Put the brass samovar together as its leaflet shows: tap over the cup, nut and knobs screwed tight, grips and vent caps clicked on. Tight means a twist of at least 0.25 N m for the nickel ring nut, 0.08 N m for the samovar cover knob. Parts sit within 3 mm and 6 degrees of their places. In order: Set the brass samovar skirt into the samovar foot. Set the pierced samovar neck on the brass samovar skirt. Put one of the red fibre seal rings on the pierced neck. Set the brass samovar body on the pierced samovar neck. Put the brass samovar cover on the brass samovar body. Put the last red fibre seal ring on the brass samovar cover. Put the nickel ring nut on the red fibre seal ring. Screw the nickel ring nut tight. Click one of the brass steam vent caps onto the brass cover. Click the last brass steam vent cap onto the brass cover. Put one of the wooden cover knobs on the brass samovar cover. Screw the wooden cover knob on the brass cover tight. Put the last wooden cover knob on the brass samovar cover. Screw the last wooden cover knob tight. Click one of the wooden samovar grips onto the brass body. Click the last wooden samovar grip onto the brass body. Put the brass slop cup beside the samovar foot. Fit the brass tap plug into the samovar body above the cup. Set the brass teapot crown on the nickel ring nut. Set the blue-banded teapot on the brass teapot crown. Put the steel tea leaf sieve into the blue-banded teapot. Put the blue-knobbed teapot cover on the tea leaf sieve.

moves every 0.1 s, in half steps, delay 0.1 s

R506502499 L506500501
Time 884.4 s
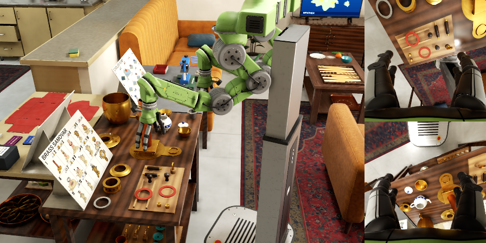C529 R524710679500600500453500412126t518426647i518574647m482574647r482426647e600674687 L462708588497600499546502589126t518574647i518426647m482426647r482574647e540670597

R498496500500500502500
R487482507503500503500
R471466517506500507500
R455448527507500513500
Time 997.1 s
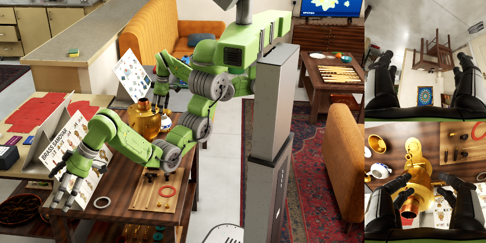C529 R468704642488599504473500404065t519459647i518540647m482540647r482461647e548679644 L405677465439577479532500405126t518574646i518426647m482426647r482574647e486682515

R514522391496516498500m500510500
R518546401495514496500e471520475
R518566410495514496500
R517578415495514496500e476530479
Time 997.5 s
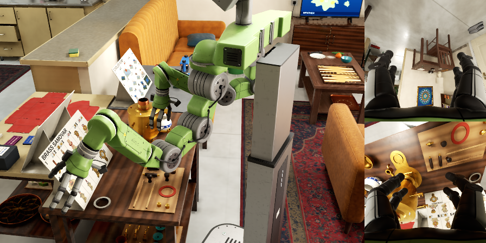C529 R471713620491600504461500408084t519450647i518550647m482549647r482451647e548683637 L405677465439577479532500405126t518574646i518426647m482426647r482574647e486682515

R515582419495514496500e476526479
R515584416495516496500
R516584418495516496500
R515580419495514496500
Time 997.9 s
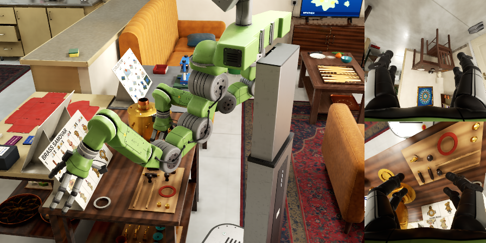C529 R474731602496600503451501413084t519450647i518550647m482549647r482451647e547690632 L405677465439577479532500405126t518574646i518426647m482426647r482574647e486682515

R516580421495514496500
R514576422493514497500
R513568432495512499500
R512556446496510498500
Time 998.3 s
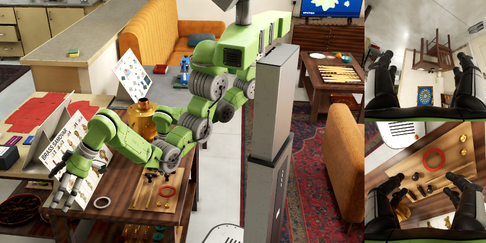C529 R477747585499600502442501419084t519450647i518550647m482549647r482450647e544697625 L405677465439577479532500405126t518574646i518426647m482426647r482574647e486682515

R510540462
R506526478496504500500
R506516490
hold
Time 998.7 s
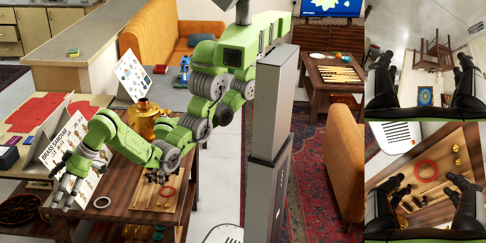C529 R478753579501600500439500421084t519450647i518550647m482549647r482450647e544699623 L405677465439577479532500405126t518574646i518426647m482426647r482574647e486682515

hold
R503500501500500500500
R503500501
hold
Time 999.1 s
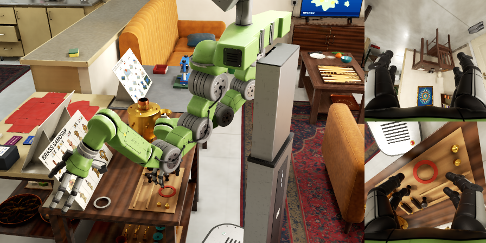C529 R478753579501600500439500421084t519450647i518550647m482549647r482450647e543699622 L405677465439577479532500405126t518574646i518426647m482426647r482574647e486682515

hold
R503504501
R504518500
R504534500
R504546500
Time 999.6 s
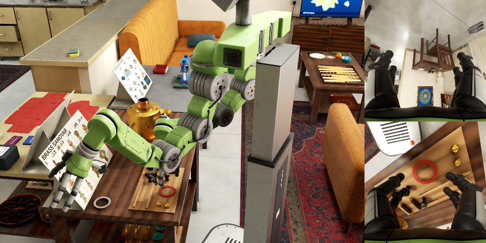C529 R478756579501600500439500421084t519450647i518550647m482549647r482450647e544700623 L405677465439577479532500405126t518574646i518426647m482426647r482574647e486682515

R504548502501498502500
R504544502
R504540500t500504500i500497500m500497500r500501500
R504534500t500510500i500492500m500492500r500507500
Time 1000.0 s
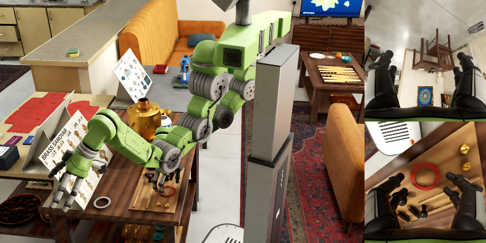C529 R478766579501600501440501420084t519450647i518550647m482549647r482450647e544702623 L405677465439577479532500405126t518574646i518426647m482426647r482574647e486682515

R504524500t500512500i500488500m500488500r500511500
R505514501i500488500m500488500r500511500
Rt500506500i500488500m500488500r500511500
Rt500498500i500493500m500501500r500512500
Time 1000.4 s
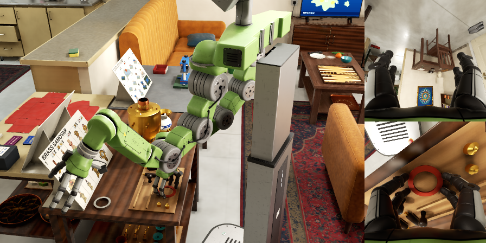C529 R478770578500600500440500420062t519460647i518539647m482540647r482459647e544703623 L405677465439577479532500405126t518574646i518426647m482426647r482574647e486682515

Rt500501500i500498500m500498500r500501500
Rt500507499i500491499m500490499r500508499
hold
R505504501t500507499m500490499r500509499
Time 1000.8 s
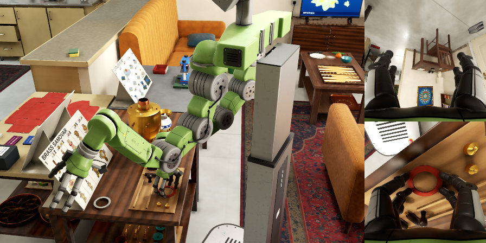C529 R478769578500600500440500420055t519463647i518534646m482536647r482462647e544703623 L405677465439577479532500405126t518574646i518426647m482426647r482574647e486682515

R507504503t500507499i500490498m500489498r500511498
Rt500507499i500489498m500489498r500512498
Ri500487498m500487498r500514498
Rt499509498i500486497m500486497r500515497
Ri500484497m500484497r500517497
Rt500510498i500483496m500483496r500518496
Rt500511498i500481496m500481496r500520496
R507504503t500513497i500480495m500480495r500521495
R507496503i500479495m500478495r500522495
R507488503t500514497i500478495r500523495
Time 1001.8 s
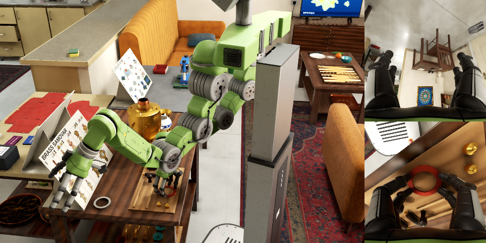C529 R478769578500600500440500420053t519465646i518534647m482535646r482463647e544703623 L405677465439577479532500405126t518574646i518426647m482426647r482574647e486682515

R503478501i500479495m500479495r500522495
R503476501t499513497
R503480501
R504486500
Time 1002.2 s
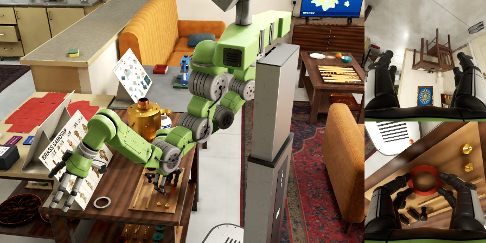C529 R478765579500600500440500420053t519465646i518534647m482535647r482463647e544702623 L405677465439577479532500405126t518574646i518426647m482426647r482574647e486682515

R504494500500500500500i500480495m500480495r500521495
Rr500521496
hold
Rt500512498m500480496
R504498502
R501486506
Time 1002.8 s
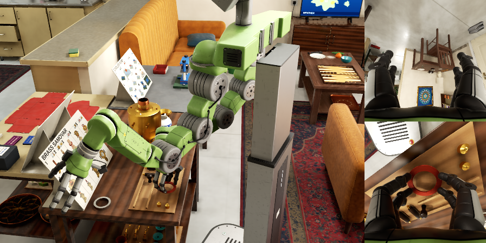C529 R478763579500600500440500420053t519465646i518534647m482535647r482463647e544702623 L405677465439577479532500405126t518574646i518426647m482426647r482574647e486682515

R499470510
R495446515
R490426522
R487412529
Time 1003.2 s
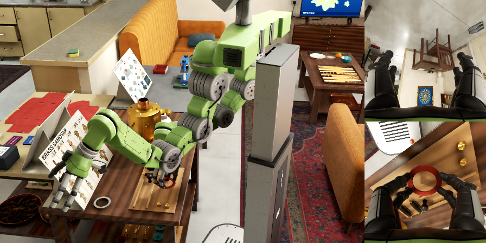C529 R476754581500600500440500420053t519465646i518534647m482535647r482463647e543699624 L405677465439577479532500405126t518574646i518426647m482426647r482574647e486682515

R485404534500502500500
R486404539501504502500
R485402541501504502500 Le475502508
R484404547501506502500
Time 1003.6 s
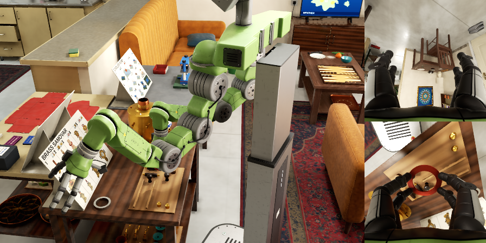C529 R472734589498600499438498421053t519465646i518534647m482535647r482463647e541691626 L405677465439577479532500405126t518574646i518426647m482426647r482574647e485683515

R481406551499508503500e466432518 Le478500511
R482406555500510504500
R483406557500510504500
R483412561500508504500
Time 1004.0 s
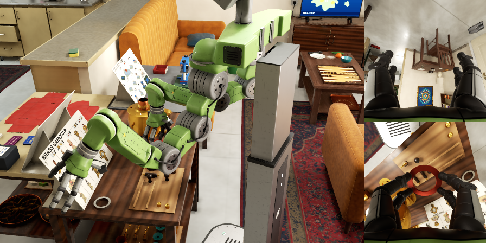C529 R467713600495600498434495425053t519465646i518534647m482535647r482463647e539678630 L405677465439577479532500405126t518574646i518426647m482426647r482574647e485683515

R482418567500508504500
R481432574499510503500
R482444583500510500500
R481460588502508499500
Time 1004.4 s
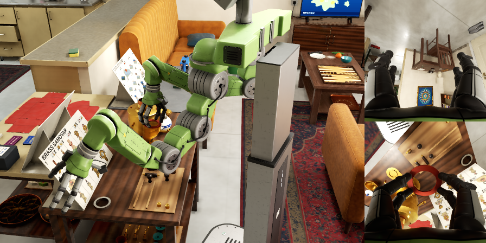C529 R461696615492600497429492430053t519465646i518534647m482535647r482463647e537665635 L405677465439577479532500405126t518574646i518426647m482426647r482574647e485683515

R482474590501506497500
R483486592501506497500
R485496593502506496500
R486502594504506495500
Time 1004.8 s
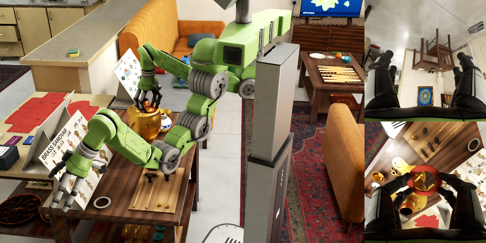C529 R455691634494600498425494434053t519465646i518534647m482535647r482463647e533660642 L405677465439577479532500405126t518574646i518426647m482426647r482574647e485683515

R486502594502506496500e447478543 Le478500513
R487500592502506496500
R488500586502506496500
R490502573503506498500
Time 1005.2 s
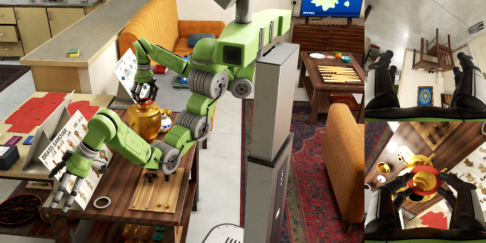C529 R450691655499600499422498437053t519465646i518534647m482535647r482463647e528655650 L405677465439577479532500405126t518574646i518426647m482426647r482574647e485683515

R494502557502504499500
R500502539
R504500523502502499500
R506500510
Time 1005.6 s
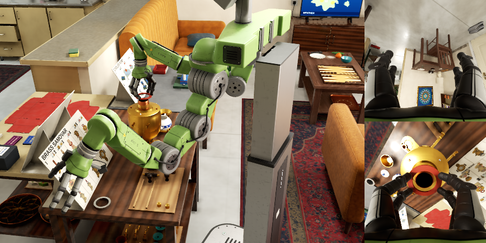C529 R448691666500600499421500439053t519465646i518534647m482535647r482463647e524653654 L405677465439577479532500405126t518574646i518426647m482426647r482574647e485683515

R507502500501500502500
hold
hold
hold
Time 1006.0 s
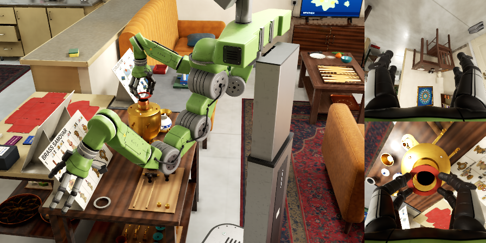C529 R447691667500600500420500439053t519465646i518534647m482535647r482463647e524654654 L405677464439577479532500405126t518574646i518426647m482426647r482574647e485683515

R506514499
R503526498
R505530497503500501500
R508528498
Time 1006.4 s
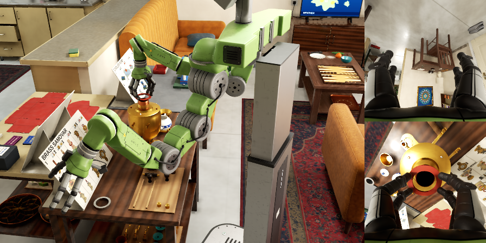C529 R447694667500600500420500439053t519465646i518534647m482535647r482463647e524657654 L405677465439577479532500405126t518574646i518426647m482426647r482574647e485683515

R508524498
R509524499
R507526500
R508526502e470510513 Le478500513
